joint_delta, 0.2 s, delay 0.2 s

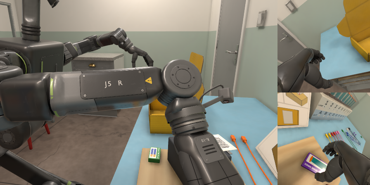R joints 102 55 -90 68 54 -85 80, 617 -521 76, 0 0 -100, 41 -91 0, 71, tips 15 4 124, 21 90 125, 4 90 125, -13 90 122, -27 89 109. L joints 131 76 -105 126 70 -68 64, 485 290 171, 15 -12 -98, -98 -11 -14, 70, tips 15 -4 125, 21 -89 126, 4 -89 125, -13 -90 121, -27 -90 109. Torso joints 181. Base. Camera 508 -766 356, -4 96 -29, 100 4 0

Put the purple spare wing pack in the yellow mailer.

R459498475498496550540499t500500500i500500500m500500500r500500500l499503499 L500500500500499500500501t500500500i500500500m500500500r500500500l500499501 B500500500
